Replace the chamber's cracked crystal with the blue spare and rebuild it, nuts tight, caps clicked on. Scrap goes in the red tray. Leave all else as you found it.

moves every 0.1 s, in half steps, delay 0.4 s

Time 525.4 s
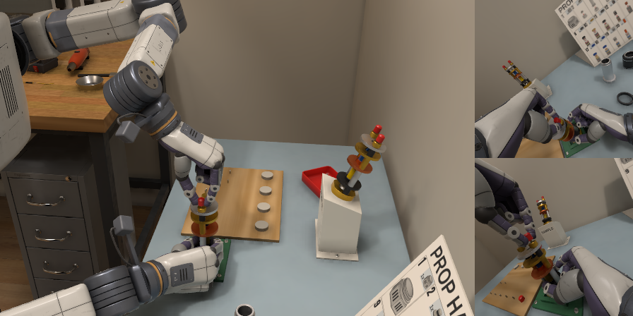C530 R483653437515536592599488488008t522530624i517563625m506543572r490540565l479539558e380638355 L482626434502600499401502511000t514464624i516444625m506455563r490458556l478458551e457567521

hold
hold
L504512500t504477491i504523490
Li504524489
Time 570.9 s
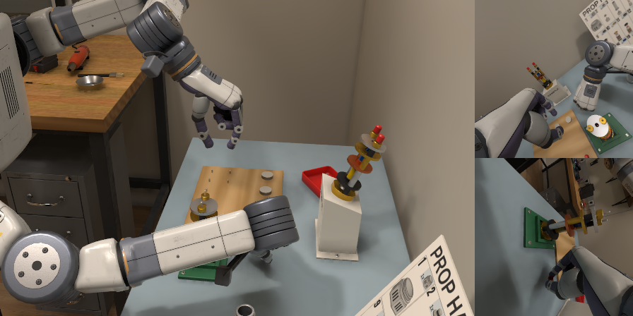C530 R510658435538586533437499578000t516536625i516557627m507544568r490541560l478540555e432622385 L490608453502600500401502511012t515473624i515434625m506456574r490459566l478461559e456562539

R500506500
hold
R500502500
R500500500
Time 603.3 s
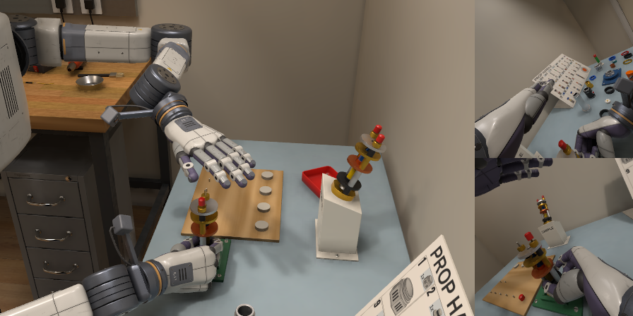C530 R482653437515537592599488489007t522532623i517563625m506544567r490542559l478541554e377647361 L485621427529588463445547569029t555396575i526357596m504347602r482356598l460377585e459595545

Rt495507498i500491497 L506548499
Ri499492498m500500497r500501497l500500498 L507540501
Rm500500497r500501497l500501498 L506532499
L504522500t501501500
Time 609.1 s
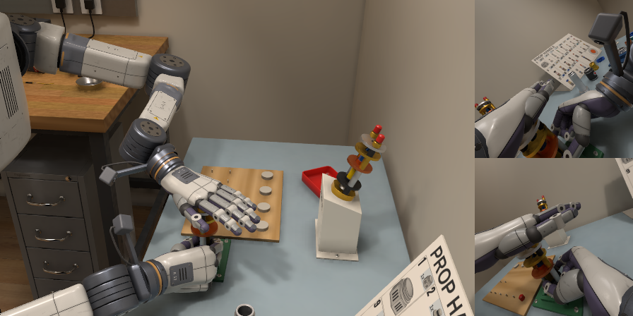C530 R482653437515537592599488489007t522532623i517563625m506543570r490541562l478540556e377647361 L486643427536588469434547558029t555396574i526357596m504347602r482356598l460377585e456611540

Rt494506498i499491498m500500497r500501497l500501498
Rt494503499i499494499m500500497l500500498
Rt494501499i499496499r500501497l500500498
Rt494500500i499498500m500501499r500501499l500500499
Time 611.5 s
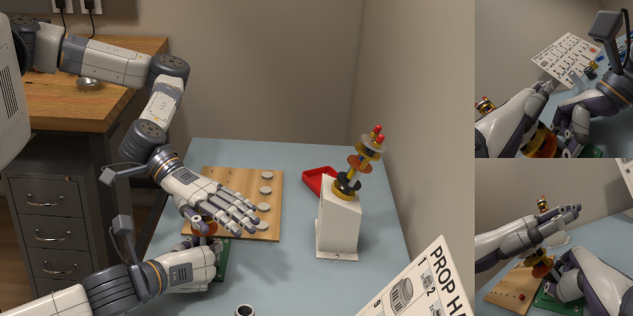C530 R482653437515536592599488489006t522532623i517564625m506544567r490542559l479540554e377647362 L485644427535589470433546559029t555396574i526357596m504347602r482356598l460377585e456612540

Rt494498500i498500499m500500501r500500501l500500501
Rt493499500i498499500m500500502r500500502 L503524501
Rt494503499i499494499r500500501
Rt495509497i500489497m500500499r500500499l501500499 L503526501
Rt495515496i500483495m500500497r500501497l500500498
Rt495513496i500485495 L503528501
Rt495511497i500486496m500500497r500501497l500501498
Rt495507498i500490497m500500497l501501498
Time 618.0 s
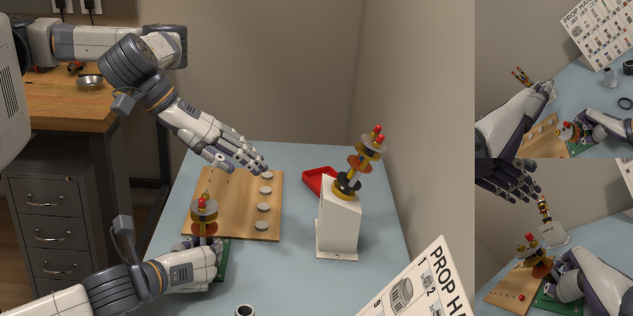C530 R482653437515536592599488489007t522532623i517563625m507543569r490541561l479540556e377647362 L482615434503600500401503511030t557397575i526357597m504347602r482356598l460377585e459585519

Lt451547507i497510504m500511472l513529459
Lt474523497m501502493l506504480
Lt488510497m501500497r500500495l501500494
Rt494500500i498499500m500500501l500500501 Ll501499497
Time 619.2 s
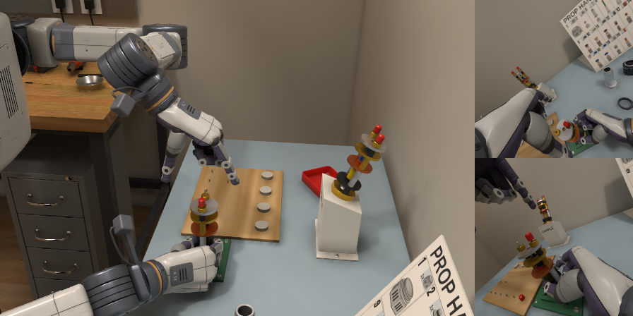C530 R482653437515536592599488489006t522533624i518563625m507544568r490541560l478540555e377647362 L482615434503600500401503511072t515512623i515394623m507456575r490460566l479461560e459585519

Rt494500500i499498500m500501500r500501500l500500499
Ri498499500m500500502r500500501l501499501
Rt493499500i498500500m500499503r500499503l501499502
Rt493498500m500499504r500499503l501499503
Ri498501500m500500504r500499503l500499503
Ri498500500r500500503
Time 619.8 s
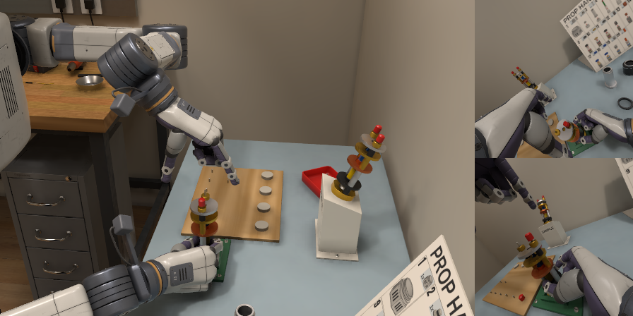C530 R482653437515536592599488489007t522532624i518563625m507545564r490542557l478541552e377647362 L482615434503600500401503511072t515512623i515394623m507456575r490460566l479461560e459585519

Rt494503499i499496499r500500501
Rt494507498i499492498m500500498r499501499l500501499
Rt495513497i500487496m500500497r499500497l501501498
Rt495513496i500486495
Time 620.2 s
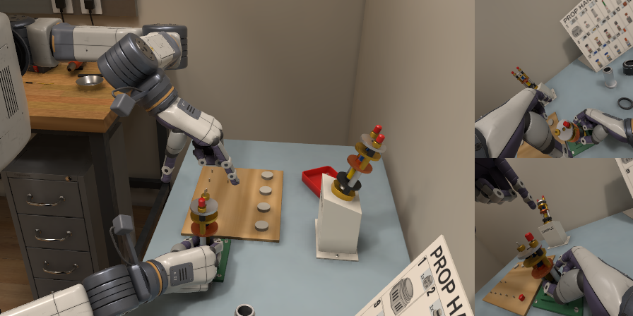C530 R482653437515536592599488489007t522532623i517563625m507544569r490541562l478540556e377647362 L482615434503600500401503511072t515512623i515394623m507456575r490460566l479461560e459585519

Rt495512497i500487496m500500497r500501497l500501498
Rt495509497i500490497m500500497r500501497l500501498
Rt494505498i499493498
Rt494503499i499495499m500501498r500501498l500501498 Lt500498501i500502501
Rt494502500i499496500m500501500r500501500l500500499 Lt500483501i500518502
Rt494504499i499494499 L506504499t500484501
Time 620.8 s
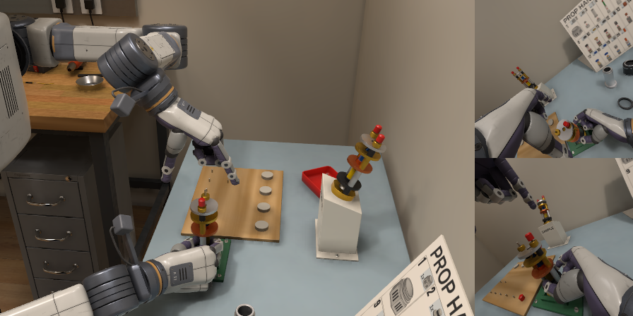C530 R482653437515536592599488489006t522533623i517563625m507544565r490542558l478541553e377647362 L482615434503600500401503511072t515512623i515394623m507456575r490460566l479461560e459585519

Rt494506499i499493498 L506506499t500488500
Rt494503499i499495498 L504508500i500510499
Rt494501500i499497499l501500501 L504508498500500500500t500494499i500511500
Rt493500500i498498500m500499502r500499501l501499502 L504510498499500498500t500499498i500512500
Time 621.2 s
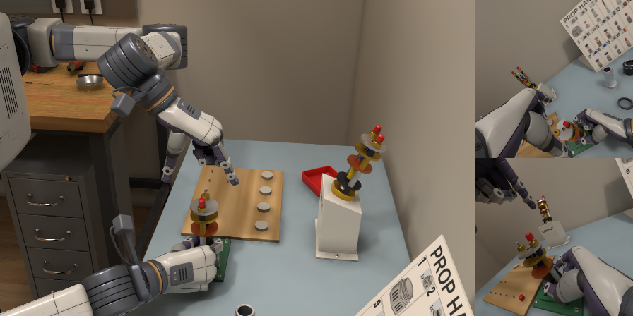C530 R482653437515536592599488489007t522532623i518563625m507545564r490543557l478542551e377647362 L482615434503600500401503511060t515505624i515404626m507456575r490460566l479461560e459585519

Rm500499503r500499502 L504510498t500491499i500512500
Rt494502499i499496499m500499502 L504512500499500498500t500490500i500512500
Rt494501500i499498500 L504512500501500497500t500489500i500511500
Rt493500500i498499500m500500501r500499501l500500501 L504512500501500497500t500490500i500505500
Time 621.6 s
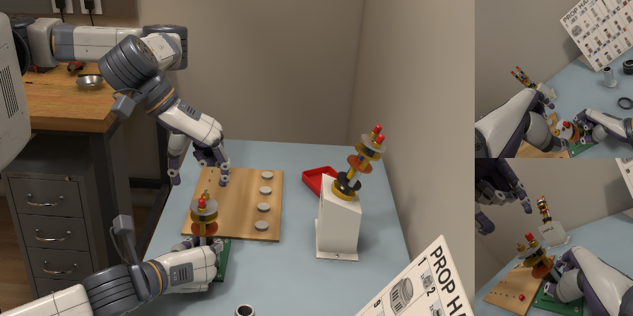C530 R482653437515536592599488489007t522532623i518563625m507545564r490543557l478541552e377647362 L482616434503600500401503511041t515494625i515420625m507456575r490460566l479461560e459586519

Rt493499500i498500500m500500502l500500502 L504512498t500490500i500503500
Rr500499502 L504512500499500498500t500489500
Rt493498500m500500502l501500502 L504514500499500498500t501496499i501507498m500500499l500500499
Ri498501500m500500502r500500502l501499502 L506512499499500498500t502484495i503520493m500500497r500499498l501500498
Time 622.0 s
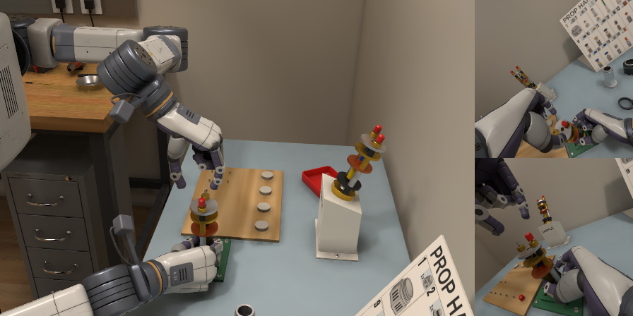C530 R482653437515536592599488489007t522532623i518563625m507544566r490542559l479540553e377647362 L482618434505600500401505511023t515483625i515433626m507456575r490460566l479461560e459587519

Rt494503500i499496499l501500501 L505512497t501493498i501506498m499500499r500499500l500500499
Rt494507499i499492498m500500498r500501498l500500498 L504510500t501482495i502513496m500501498r500500498l500499498
Rt495511497i500488496m500500497 L504510500t499507502i498488504m500500502r500500501l500500501
Ri500489497 L504510500t500497500i500501500m500501500r500500499l501500500
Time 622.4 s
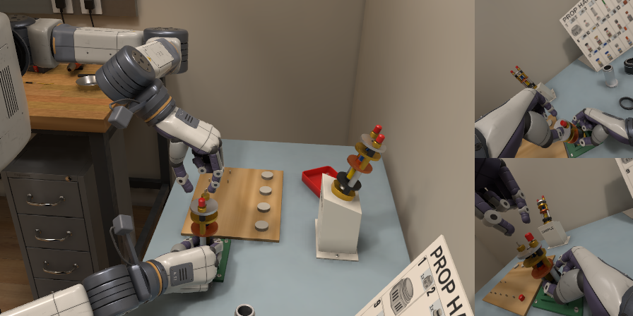C530 R482653437515536592599488489007t522532623i518563625m507544569r490541561l479540555e377647362 L482620434507600499401507511011t515473624i516438624m507456574r490460566l478461560e459588520

Rt494507498i499492498m500500497r500501497l500501498 Lt499510503i498487503m500500502r500500502l501500501
Rt494504499i499494499m500500497l500501498 L504508498r500500501l500500501
Rt493502499i498496499m500501498 Ll500500501
Rt493500500i498498500r499500500l501500500 L506508499
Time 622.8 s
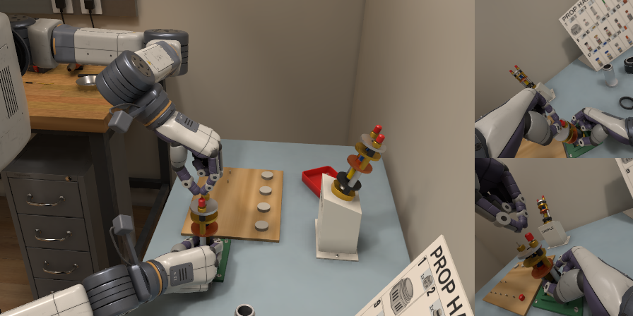C530 R482653437515536592599488489006t522533624i518563625m507544567r490542560l478540554e377647362 L482621434507600499401507511000t516464622i517445623m507456573r490460565l478461559e459589520

Rt493499500i498499500m500500502r500499502l501500502
Ri498500500m500499504r500499503l501499503 L504506500
Rt493499500m500499504r500499503
Rt493498500i498501500m500499504r500499503l500499502
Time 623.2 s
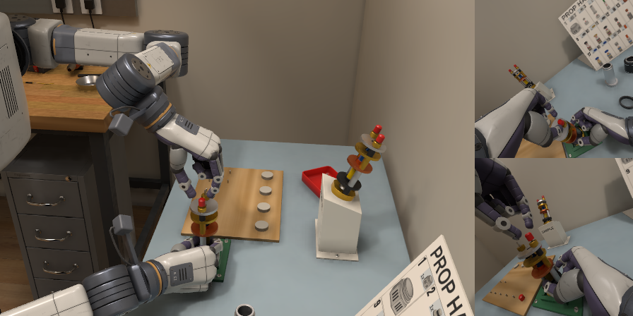C530 R482653437515536592599488489007t522532623i517563625m507545564r490543557l478541552e377647362 L482622434507600499401507511010t515471624i515436625m507456574r490460566l479461560e459589520

Rl500499502
Rt493500500i498498500
Rt494505499i499494499m500500499r500500499l501500500
Rt495509498i500490497m500500497r500501497l501501498
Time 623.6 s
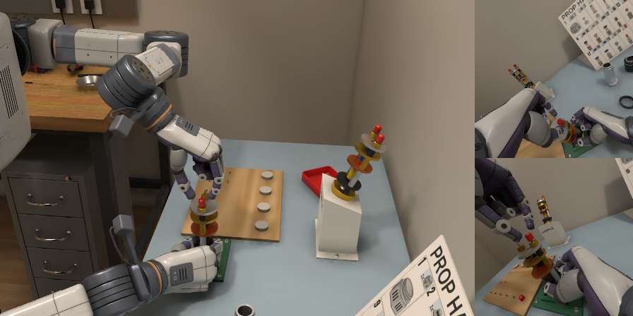C530 R482653437515536592599488489007t522532623i517563625m507544568r490541561l479540555e377647362 L482623434507600499401507511010t515471624i515435625m507456574r490460566l479461560e459590520

hold
Rt494505499i499494499m500500497r500500497l500501498
Rt494502499i499496499m500500497r500501497l500501498 L505508497
Rt493501500i498498500m500501498r500501499 L505514497
Rt493500500i498499500m500501501r500500501l500500501 L504516498
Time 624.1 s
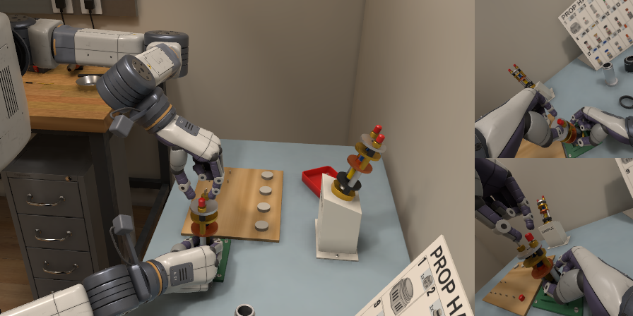C530 R482653437515536592599488489006t522532623i517563625m507543568r490541560l479540555e377647362 L482623434507600499401507511010t515471624i515435625m507456574r490460566l479461560e459590520

Rt493499500i498500500m500500503r500499502 L504514498
Rm500500504r500499503l500499502 L504512498
Rt493498500i498501500r500499503l501499502 L504510498
Rm500500503l501499502
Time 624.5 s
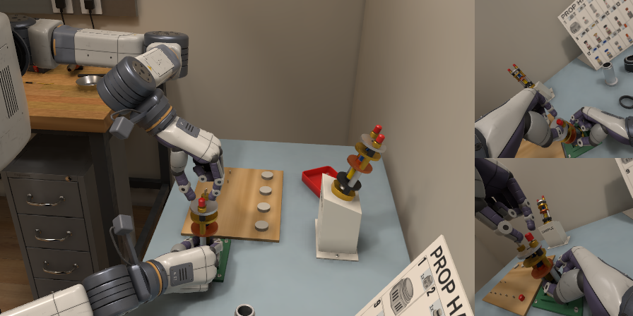C530 R482653437515536592599488489006t522532623i518563625m507543565r490542558l479541553e377647362 L482624434507600499401507511010t515471624i515435625m507456574r490460566l479461560e459590520

Rt493501500i498498500m500500501 L504504500
Rt494505499i499494498m500500499r500501499l500501499 Lt500495500i500503500
Rt494508498i499491497m500500497r500500497l500500498
Rt494507499i499492498m500500497
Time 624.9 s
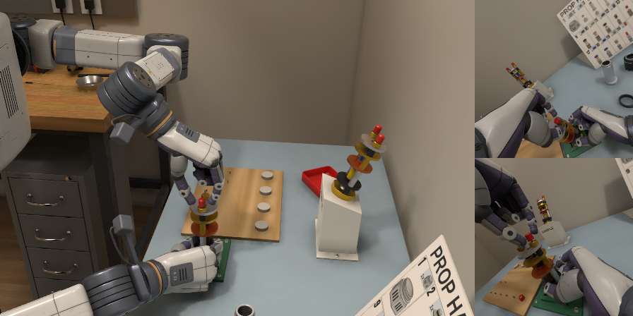C530 R482653437515536592599488489007t522532623i517563625m507544569r490541561l478540555e377647362 L482625434507600499401507511010t515471624i515435625m507456574r490460566l479461560e459591520

Rt494505499i499494499m500500497r499500497l500501498 Lt500496500i500503500
Rt494506499i499493499m500500497r499501497l501501498 Li500503500
Rt494503499i499495499m500500497 Lt499497500i500503500
Rt494502499i499497499m500501498r500501499l500501499 Lt500501500i501503500
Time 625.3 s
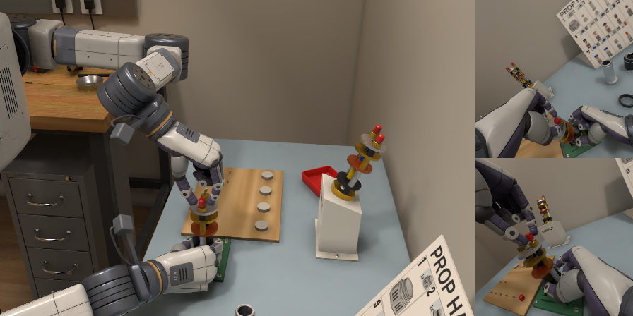C530 R482653437515536592599488489006t522532623i517563625m507544568r491541560l479540555e377647362 L482626434507600499401507511005t515467624i515438625m507456574r490460566l479461560e459591520

Rt494500500i499498500m500500501r500501501 Li501504500
Ri498499500m500500503r500500502l500500502 Lt500497499i500501499
Rt493499500i498500500m500499504r500499503l501499503 Lt501491498i500504499m500500498r500500499l500500499
Rm500500504r500499503 L504504498t501487496i501507497m500500497r500500497l501500497
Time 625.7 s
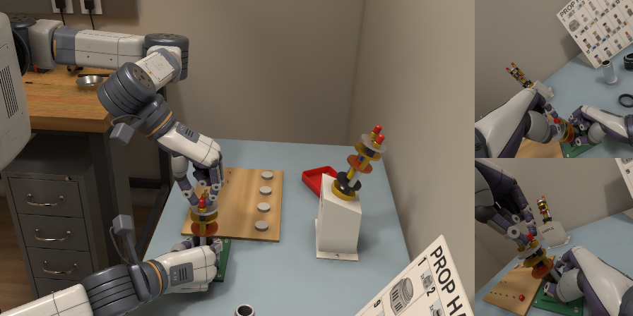C530 R482653437515536592599488489006t522532624i517563625m507544564r490542557l479541552e377647362 L482626434507600499401507511002t515466624i516440625m507456574r490460566l479461560e459591520

Rt493498500i498501500m500500503r500499503l501499502 Li501509497
Rm500500503l500499502 Lt501489497i502510497m500500497r500500497
Rt493499500i498499500r500500502 Lm500500497r500500497l501500497
Rt494502500i499497499m499500500r500501500l501500500 Lm500500497
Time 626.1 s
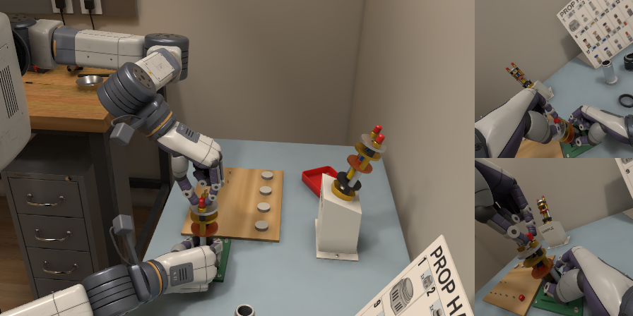C530 R482653437515536592599488489006t522532623i517563625m507544568r490541560l479540555e377647362 L482626434507600499401507511000t515464624i516441625m507456573r490460565l479461559e459591520

Rt494504499i499495499m500500497r500501498l500501498 Lm500500497r500500497
Rt494505499i499494499l501501498 Lm500500497r500500497l500500498
Rm500500497r500500497l500500498
Rm500500497r500500497l500501498 Lm500500497r500499497l500499498
